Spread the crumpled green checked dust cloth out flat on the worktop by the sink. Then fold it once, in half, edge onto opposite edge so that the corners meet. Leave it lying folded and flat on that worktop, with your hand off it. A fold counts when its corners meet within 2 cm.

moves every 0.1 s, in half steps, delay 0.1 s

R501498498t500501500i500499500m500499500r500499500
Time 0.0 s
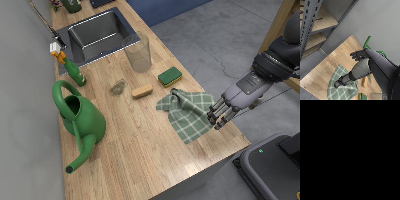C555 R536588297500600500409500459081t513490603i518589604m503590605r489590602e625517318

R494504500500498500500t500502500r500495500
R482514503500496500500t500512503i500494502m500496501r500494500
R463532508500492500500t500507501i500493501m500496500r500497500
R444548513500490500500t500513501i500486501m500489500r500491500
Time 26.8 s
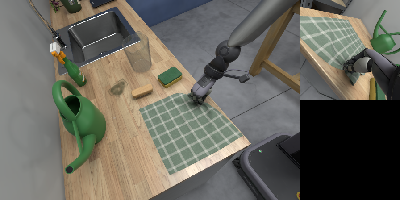C555 R527629336500600500415500447000t512535606i518540605m503539606r489538602e599534358

R492444492
R494460493
hold
R499490498
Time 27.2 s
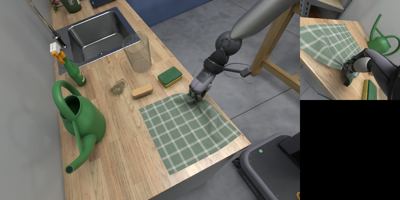C555 R526622335500600500415500447000t512535606i518541605m503539606r489538602e601530354

hold
hold
hold
hold
R504502501505502503500
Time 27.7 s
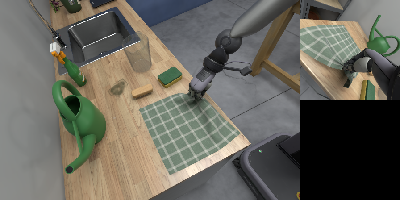C555 R526621335500600500415500447000t512535606i518541605m503539606r489538602e601530354

R507506504510502506500
R512508505515504508500
R514510506520506511500
R514510506522508513500
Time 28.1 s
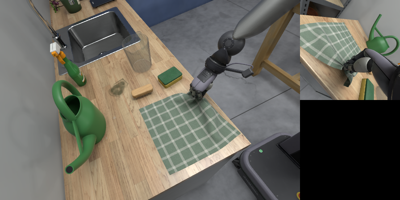C555 R527622336496600506414500448000t512535606i518541605m503539606r489538602e602529353

R515512508522508513500
R514514506522508511500
R516518506520508511500
R516520506520508511500
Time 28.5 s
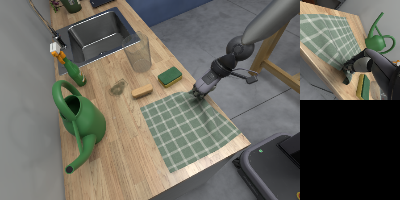C555 R529624338491598518412500452000t512535605i518541605m503539606r489538602e603528352

R516522504520510511500
R514524505519510509500
R513524501517510508500e488506493
R508516500e489506499
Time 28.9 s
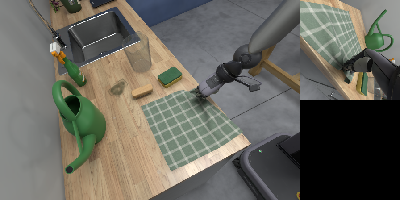C555 R531628339487595528410500457000t512535605i518541605m503539606r489538602e602528351

Re494504502
R504502499502502501500
hold
hold
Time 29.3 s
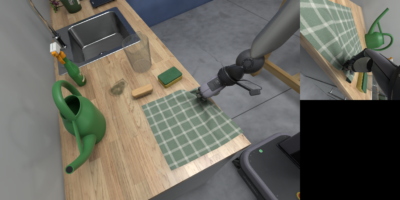C555 R531629339486594531409500459000t512535605i518541605m503539606r489538602e601529351

hold
hold
Rt504528486i498487493m501495495r499505500
Rt501503497i500504499m500511500r499511501
Rt500486500i500515501m500516500r500518500
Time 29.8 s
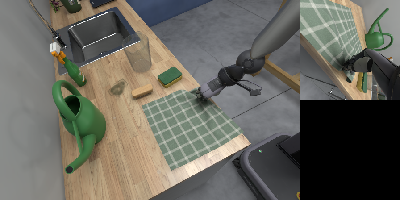C555 R531629339486594531409500459000t513536605i519543605m502543605r489543603e601529350

Rt500483499i499516501m501514500r500513500
Rt501482499i499515499m501512499r501507499
Rt500492499i499506499m501506499r501505500
Rt500498500m500502500
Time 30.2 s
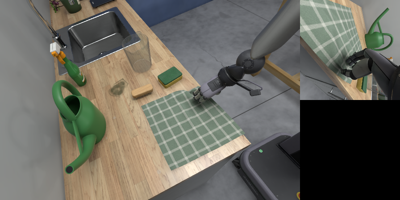C555 R531629339486594531409500459028t513519604i518559605m503559605r489556602e601529350

R502498499t500499501i500502501m500502501r500505500
R500488500495504497500
R498476501488508495500t500496500i500504500m500505500r500505500
R492460502479514491500t500496500i500504500m500505500r500505500
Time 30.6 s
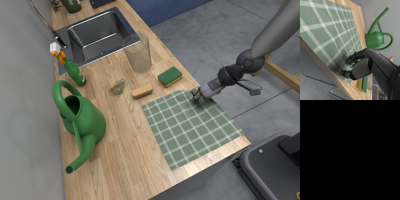C555 R531628339487595529408500460031t513517605i517562606m503561606r490561602e602528350

R487450506473520491500t500498500i500502500m500503500r500503500
R476446513471528491500t500495500i500505500m500505500r500505500
R468450521471534493500t500497500i500503500m500503500r500503500
R462458527476538494500t500494500i500506500m500506500r500506500
